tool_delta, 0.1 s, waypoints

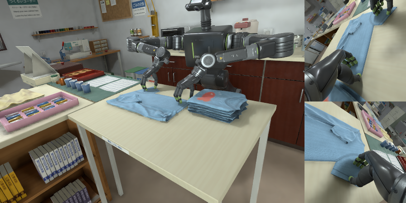R -54 388 1095, -3 100 -1, -95 -3 -30, 43, tips 15 17 124, 21 75 125, 4 76 125, -13 75 122, -27 77 109. L 125 388 867, -4 100 0, 100 4 1, 35, tips 15 -22 124, 21 -72 125, 4 -72 125, -13 -71 122, -28 -73 109. Base. Camera 404, -4 40 91, 99 11 0

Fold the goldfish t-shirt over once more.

R499503502500499500485t501515497i500494499m500497499r500498500l500498500 L500499504500500499485t501486497i500506499m500503499r500502500l500502500 B500500500
